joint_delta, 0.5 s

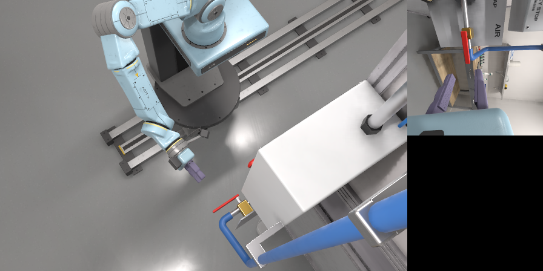R joints 84 50 48 113 96 45 -97, 549 -335 1033, 98 15 -15, 13 15 98, 38. Torso joints 530. Camera 798 -488 2297, -26 17 -95, 55 84 0

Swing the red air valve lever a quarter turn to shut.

R390595491423694573351500
